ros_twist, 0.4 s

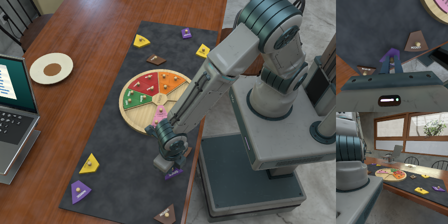R 449 191 803, 0 0 -100, -72 -69 0, 11. Base. Camera 500 556 1661, -7 -56 -82, -99 13 -1

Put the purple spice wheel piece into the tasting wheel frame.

twist: {linear: {x: -0.043, y: -0.227, z: 0.029}, angular: {x: 0.01, y: -0.01, z: 0.97}}
gripper: {position: 0.000}
cmd_vel: {linear: {x: 0.000, y: 0.000}, angular: {z: 0.000}}
